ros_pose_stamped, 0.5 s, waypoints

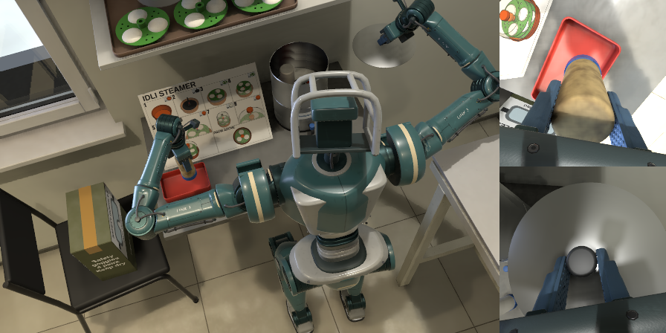R 465 -326 336, 47 18 -87, 37 -93 0, 31. L 312 412 154, 0 0 -100, -95 -31 0, 49. Base. Camera -614 245 1491, 53 -3 -84, -22 -97 -11
right_pose: {position: {x: 0.4649, y: -0.3262, z: 0.3364}, orientation: {x: -0.949, y: -0.181, z: -0.255, w: 0.049}}
right_gripper: {position: 0.0308}
left_pose: {position: {x: 0.3124, y: 0.4125, z: 0.1537}, orientation: {x: 0.809, y: -0.587, z: 0.000, w: 0.000}}
left_gripper: {position: 0.0490}
base: {forward: 0.0000, left: 0.0000, turn_left: 0.000}

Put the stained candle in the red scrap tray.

right_pose: {position: {x: 0.4645, y: -0.3262, z: 0.3374}, orientation: {x: -0.948, y: -0.182, z: -0.256, w: 0.049}}
right_gripper: {position: 0.0000}
left_pose: {position: {x: 0.3128, y: 0.4134, z: 0.1214}, orientation: {x: 0.809, y: -0.587, z: 0.000, w: 0.000}}
left_gripper: {position: 0.0392}
base: {forward: -0.0002, left: 0.0001, turn_left: 0.000}
